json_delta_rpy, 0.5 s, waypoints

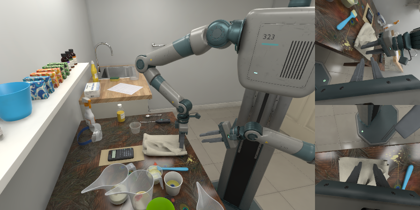R 131 -357 826, 0 0 -100, 86 52 0, 44. L 110 -234 912, 0 -85 -53, -17 -52 83, 24. Camera 862 -38 1508, -73 -50 -46, -56 83 0

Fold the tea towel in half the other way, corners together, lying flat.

{"right": {"position": {"x": -4.2, "y": -1.3, "z": -7.6}, "grip": 0.23}, "left": {"position": {"x": 0.3, "y": 0.1, "z": -0.4}}}
